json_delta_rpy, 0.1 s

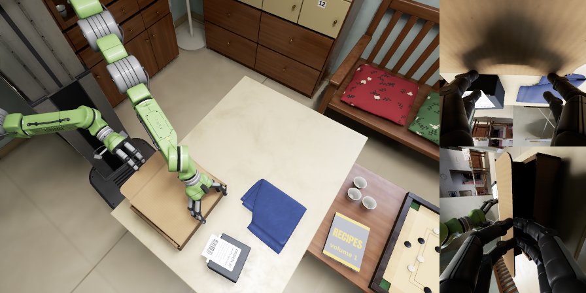R 435 1 158, 89 9 -44, -44 -5 -90, 0, tips 18 -5 147, 18 7 147, -18 11 148, -18 1 143. L 724 84 103, 44 4 -90, -11 99 -1, 110, tips 17 63 147, 18 -63 147, -18 -63 147, -18 63 147. Base. Camera 960 -90 995, -36 36 -86, 73 68 -2

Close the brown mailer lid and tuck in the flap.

{"left": {"position": {"x": -1.0, "y": 0.2, "z": -0.1}, "grip": 0.87}}
